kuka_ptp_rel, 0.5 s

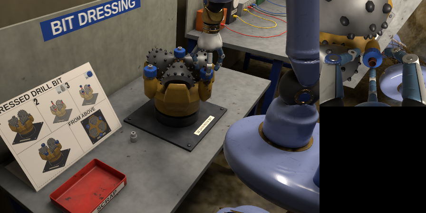R joints -19 9 -45 121 8 53 154, 384 -140 269, 0 0 -100, -100 8 0, 66, tips 0 -41 147, 36 20 147, -36 20 147. Torso joints 516. Base. Camera 65 785 758, 41 -72 -56, -87 -49 0

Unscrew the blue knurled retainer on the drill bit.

PTP_REL {A1 -13.80, A2 5.44, A3 -16.99, A4 0.53, A5 8.26, A6 0.04, A7 15.19}
GRIP(66.1)
